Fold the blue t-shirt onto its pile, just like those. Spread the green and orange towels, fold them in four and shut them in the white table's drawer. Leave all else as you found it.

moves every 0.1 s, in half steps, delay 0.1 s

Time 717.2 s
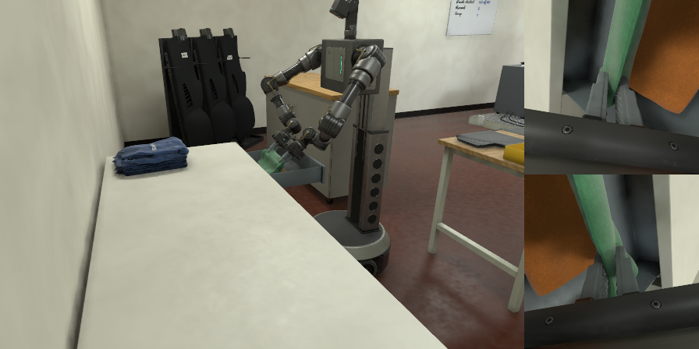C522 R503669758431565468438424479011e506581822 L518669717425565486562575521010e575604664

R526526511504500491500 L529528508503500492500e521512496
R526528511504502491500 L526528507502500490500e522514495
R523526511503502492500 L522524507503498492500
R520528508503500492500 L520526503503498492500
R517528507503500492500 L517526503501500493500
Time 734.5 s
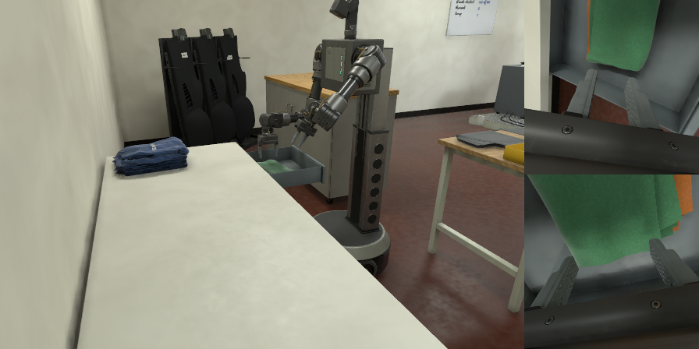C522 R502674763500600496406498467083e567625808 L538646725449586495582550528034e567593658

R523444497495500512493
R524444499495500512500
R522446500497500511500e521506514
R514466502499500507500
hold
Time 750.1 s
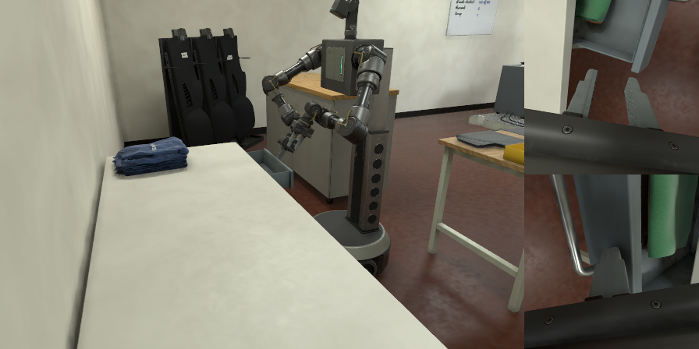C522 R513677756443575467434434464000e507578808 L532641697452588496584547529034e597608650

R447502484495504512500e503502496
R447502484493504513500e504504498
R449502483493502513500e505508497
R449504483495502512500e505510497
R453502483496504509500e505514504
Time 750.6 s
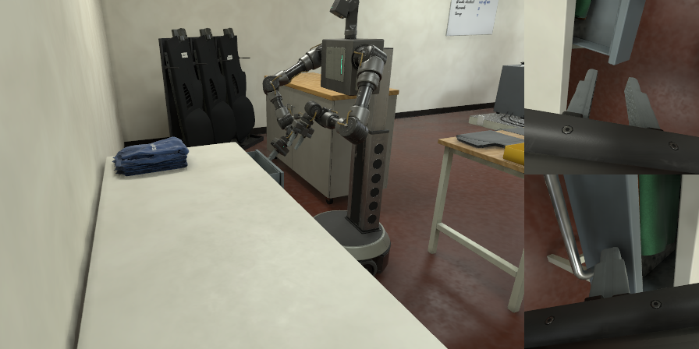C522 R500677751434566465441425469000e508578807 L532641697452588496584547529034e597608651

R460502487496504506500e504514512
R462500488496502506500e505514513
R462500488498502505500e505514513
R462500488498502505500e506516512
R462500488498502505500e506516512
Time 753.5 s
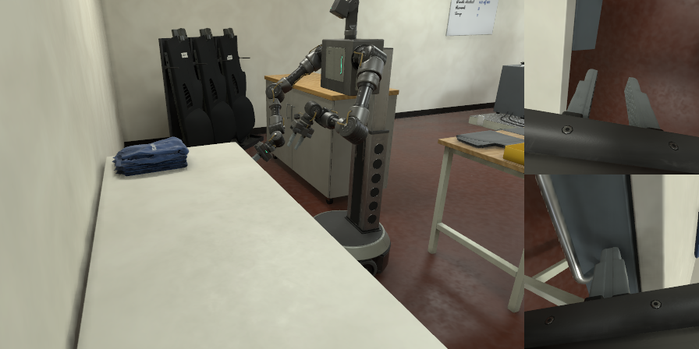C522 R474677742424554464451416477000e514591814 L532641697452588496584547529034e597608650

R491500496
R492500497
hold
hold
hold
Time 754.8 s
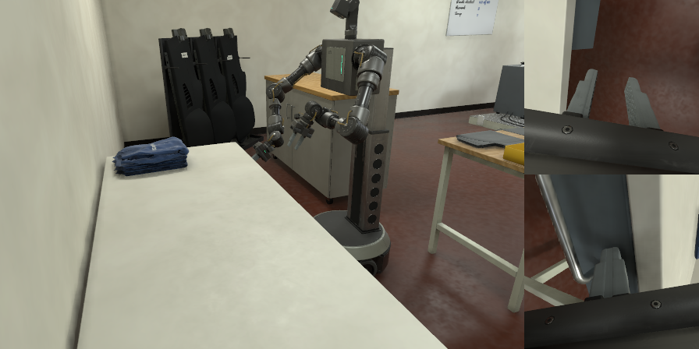C522 R472677742424555464450416477000e514591814 L532641698452588496584547529034e597608650

R546480515501500497500
R550478515e495498525
R548478516e497500521
R547480517501500497514e492492515
R541472524502500495509e484478522
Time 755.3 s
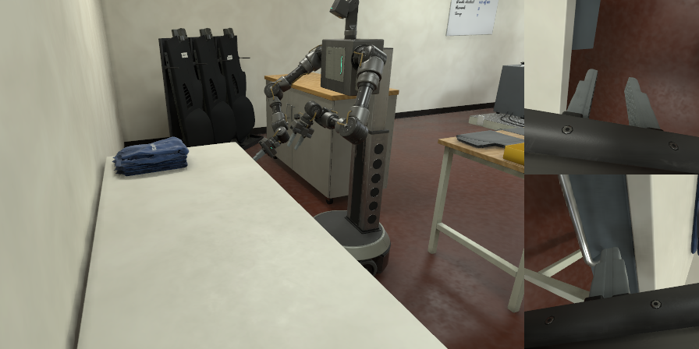C522 R482672745425556465449417477000e512589819 L532641697453588496584547529034e597608650

R539460532504500491516
R537452537505500488500
R536452540505500488512
R534452541505498488500
R537454542505500488508
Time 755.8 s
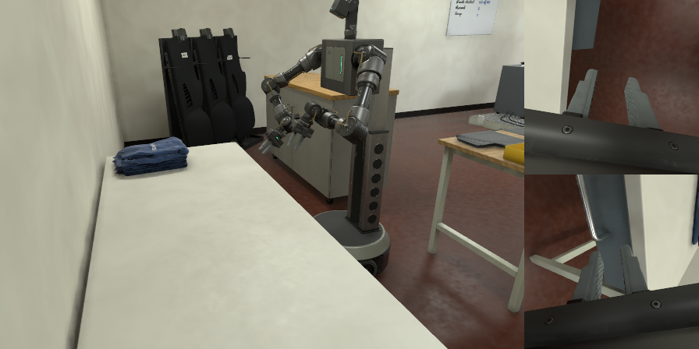C522 R493662753430563467443422474024e507583830 L532641697453588496584547529034e597608651

R534454541505500488500
R536454540507500487508
R534454536505500488500
R533456535503500489500
R520468526504500494500
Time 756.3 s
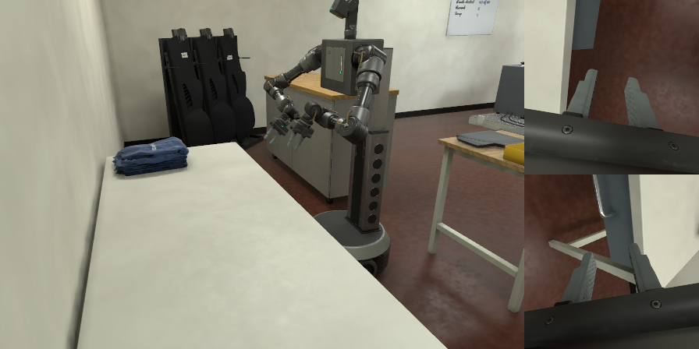C522 R502649764437572470435431469040e514589852 L531641697453588496584547529034e597608651

R505486515
R498494501500500500500
hold
hold
hold
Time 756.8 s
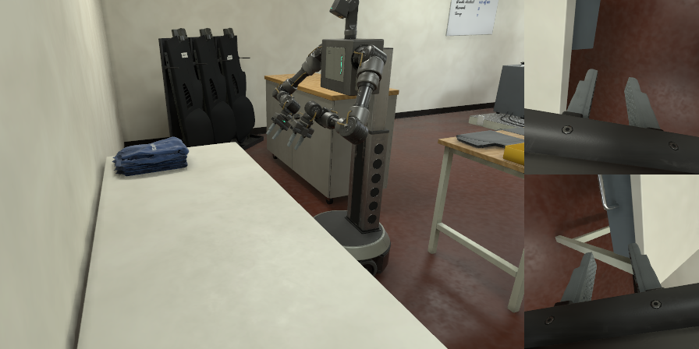C522 R505645767440574471433433468040e526599860 L531641697453588496584547529034e597608650

hold
hold
hold
hold
hold
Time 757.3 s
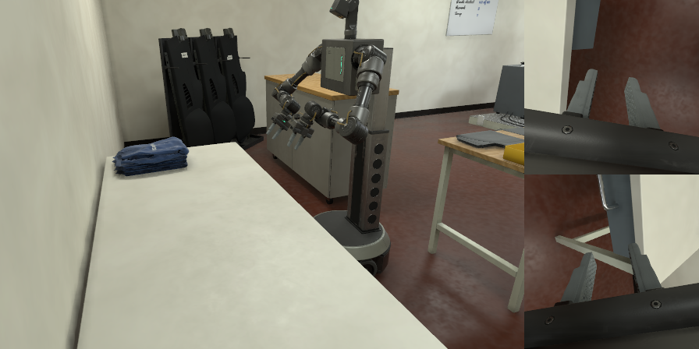C522 R505645767440574471433433468040e525598860 L531641697453588496584547529034e597608650

hold
hold
hold
hold
hold
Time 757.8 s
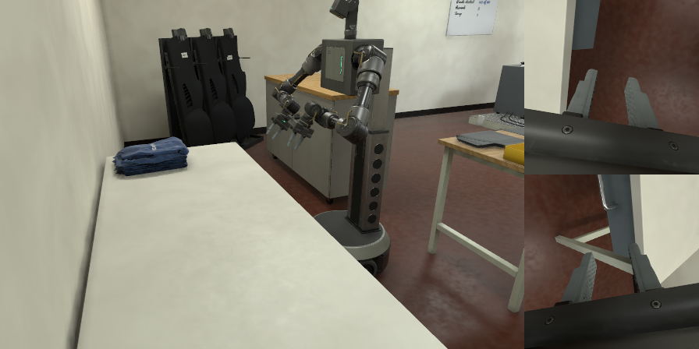C522 R505645767440574471433433469040e525598860 L532641697453588496584547529034e597608650

hold
hold
hold
hold
hold
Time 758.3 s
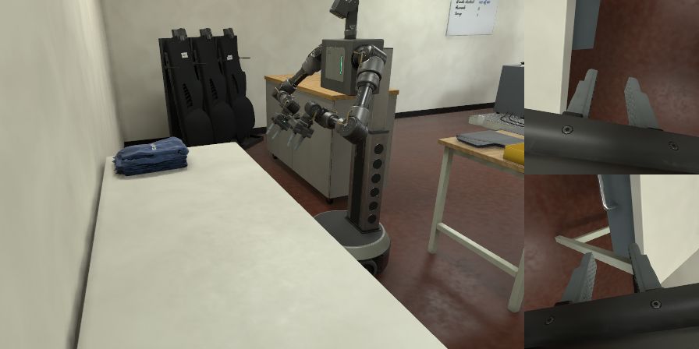C522 R505645767440574471433433469040e525598860 L532641697453588496584547529034e597608650

done
